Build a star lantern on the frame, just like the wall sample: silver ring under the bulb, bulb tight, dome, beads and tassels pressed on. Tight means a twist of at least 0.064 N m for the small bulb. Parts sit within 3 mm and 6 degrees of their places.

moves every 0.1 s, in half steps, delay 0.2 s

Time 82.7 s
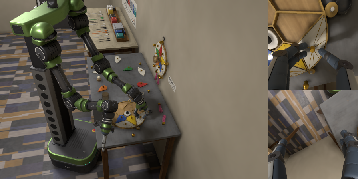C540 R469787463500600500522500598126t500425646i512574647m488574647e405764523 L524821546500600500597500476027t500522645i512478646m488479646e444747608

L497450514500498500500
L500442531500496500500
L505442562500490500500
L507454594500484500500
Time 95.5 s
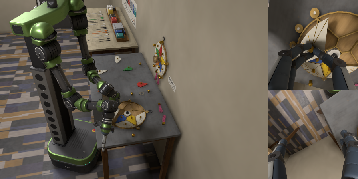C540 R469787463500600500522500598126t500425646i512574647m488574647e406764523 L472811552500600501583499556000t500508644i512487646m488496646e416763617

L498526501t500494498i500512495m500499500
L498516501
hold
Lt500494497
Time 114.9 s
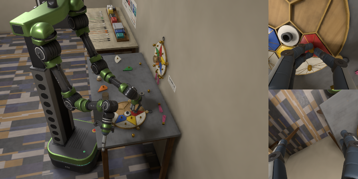C540 R469787463500600500522500598126t500425646i512574647m488574647e405764523 L514820561500600500580500560002t500510644i512491646m488493645e439752611

Lt500509501m500488501
Lt500503500i500496500m500495500
Li500499500m500499500
Lt500499500i500501500m500501500
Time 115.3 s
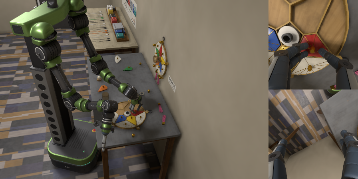C540 R469787463500600500522500598126t500425646i512574647m488574647e405764523 L514819561500600500580500560028t500523645i512478647m488478647e439752611

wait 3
L498486501
L497472502
L489456509
L476448521
L455454545500496500500
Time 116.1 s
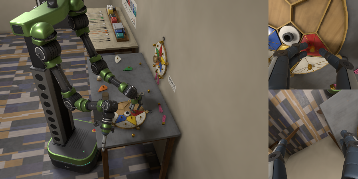C540 R469787463500600500522500598126t500425646i512574647m488574647e405764523 L514817561500600500580500560027t500522645i512479647m488478646e438753611

L435464567500494500500
L419478583500492500500
L413488589500492500500
L414494590501492502500
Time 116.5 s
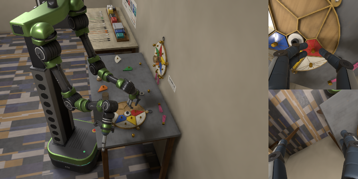C540 R469787463500600500522500598126t500425646i512574647m488574647e405764523 L506809569500600500578500562027t500522645i512479647m488478646e429761620

L416498589501492502500
L419500590501492502500
L420502592500492500500
L418500593500492500500
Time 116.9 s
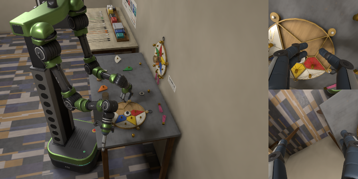C540 R469787463500600500522500598126t500425646i512574647m488574647e406764523 L490808586500600499575500566027t500522645i512479647m488478646e415768634

L417498591500492500500
L412498592501492502500
L412498592501492502500
L412498592503492501500
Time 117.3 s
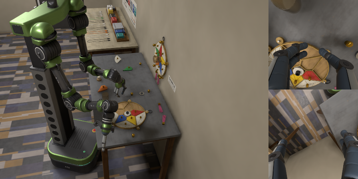C540 R469787463500600500522500598126t500425646i512574647m488574647e406764523 L477808599501600499572500569027t500522645i512479647m488478646e401771647

L414498590503492501500
L413500589500492500500
L413502589500492500500
L412504587500492500500
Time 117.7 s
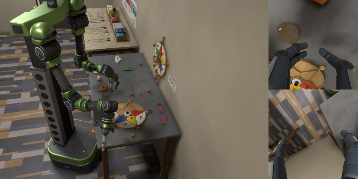C540 R469787463500600500522500598126t500425646i512574647m488574647e406764523 L462808615500600500569500572027t500522645i512479647m488478646e386770661

L417506584
L428510575501494502500
L440516564
L457524544500496500500
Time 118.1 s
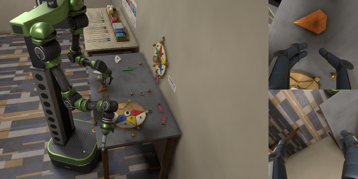C540 R469787463500600500522500598126t500425646i512574647m488574647e406764523 L446809631500600500566500576027t500522645i512479647m488478646e371764675

L469530530
L484530516500498500500
L491526508
L497518502
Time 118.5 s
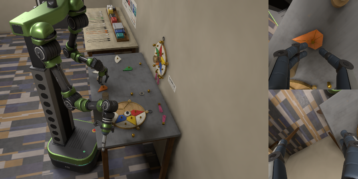C540 R469787463500600500522500598126t500425646i512574647m488574647e406764523 L441813637500600499564500577027t500522645i512479647m488478646e363760680

hold
hold
hold
hold
